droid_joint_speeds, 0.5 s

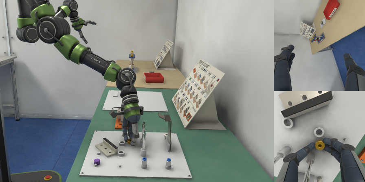R joints 27 25 40 -44 -49 -99, 528 -513 823, 0 0 -100, -13 99 0, 21, tips 0 -19 146, 12 19 147, -12 18 147. L joints 35 -4 130 0 -106 0, 469 490 1170, 71 50 -50, -41 -28 -87, 126, tips 0 75 145, 12 -74 147, -12 -74 147. Torso joints 806. Base. Camera 297 -1366 1282, 27 92 -28, 96 -27 4

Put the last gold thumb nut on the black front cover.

[0.00, -0.01, 0.04, 0.02, -0.02, -0.02, 0.99, 0.000, 0.032, -0.015, 0.000, -0.024, -0.009, 0.000, -0.023, -0.009, 0.00, 0.00, 0.00, 0.00, 0.00, 0.00, 0.00, 0.000, 0.000, 0.000, 0.000, 0.000, 0.000, 0.000, 0.000, 0.000, 0.000, 0.000, 0.000, 0.000]
